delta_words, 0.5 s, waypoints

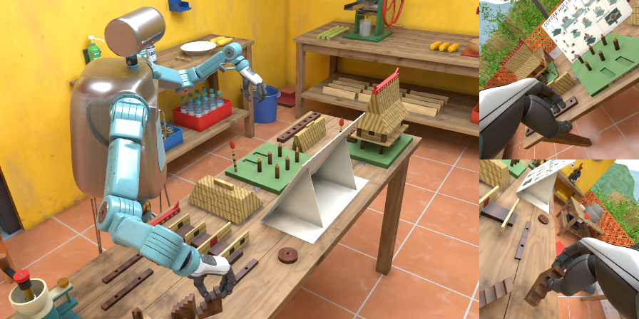R -96 770 718, 0 100 0, 92 0 39, 19, tips 15 29 124, 24 63 125, 7 63 126. L 27 705 1743, 0 100 0, -87 0 50, 27, tips 16 -26 124, 24 -68 126, 6 -68 125. Base. Camera 1641, -2 50 87, 100 5 0

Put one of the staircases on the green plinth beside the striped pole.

R right 38 up 54 away 101 cw 8 close 15t501519494i499492498m499489496 L right 0t500499500i500500500m500500500
